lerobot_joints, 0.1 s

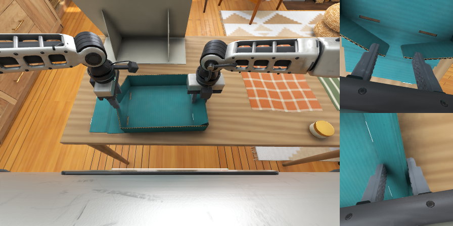R joints 72 33 -100 100 -109 74 -111, 402 -111 45, 0 0 -100, 3 -100 0, 33. L joints 76 47 -101 109 73 -75 -22, 391 190 73, 0 2 -100, -100 -4 0, 53. Torso joints 451. Base. Head 0 63. Camera 101 0 524, 46 0 -89, 0 -100 0
{"right_j1.pos": 71.7, "right_j2.pos": 32.7, "right_j3.pos": -99.8, "right_j4.pos": 99.9, "right_j5.pos": -109.3, "right_j6.pos": 73.6, "right_j7.pos": -110.6, "right_grip.pos": 30, "left_j1.pos": 75.8, "left_j2.pos": 47.1, "left_j3.pos": -100.5, "left_j4.pos": 108.9, "left_j5.pos": 73.0, "left_j6.pos": -74.6, "left_j7.pos": -22.4, "left_grip.pos": 48, "t1.pos": 450.7, "forward.pos": 0.0, "left.pos": 0.0, "turn_left.pos": 0.0, "pan.pos": 0.0, "tilt.pos": 63.0}

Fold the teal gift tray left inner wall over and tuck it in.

{"right_j1.pos": 71.4, "right_j2.pos": 32.6, "right_j3.pos": -100.0, "right_j4.pos": 99.1, "right_j5.pos": -109.1, "right_j6.pos": 73.5, "right_j7.pos": -111.1, "right_grip.pos": 25, "left_j1.pos": 74.5, "left_j2.pos": 46.5, "left_j3.pos": -101.0, "left_j4.pos": 107.9, "left_j5.pos": 72.7, "left_j6.pos": -72.9, "left_j7.pos": -23.1, "left_grip.pos": 52, "t1.pos": 449.6, "forward.pos": 0.0, "left.pos": 0.0, "turn_left.pos": 0.0, "pan.pos": 0.1, "tilt.pos": 63.0}
